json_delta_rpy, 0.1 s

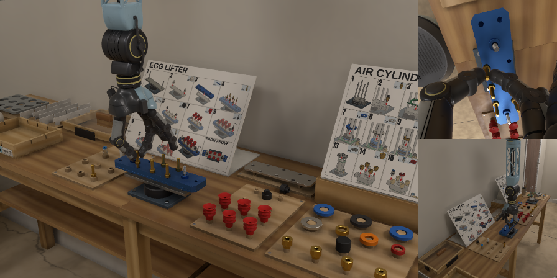R 587 51 903, 4 -2 -100, 95 -31 5, 3, tips 0 -15 175, 30 107 171, 0 12 178, -30 95 176. Base. Camera -279 -722 1381, 79 50 -36, 53 -85 -1

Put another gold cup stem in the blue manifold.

{"arm": {"position": {"x": 0.0, "y": -0.1, "z": -1.3}, "grip": 0.00}}
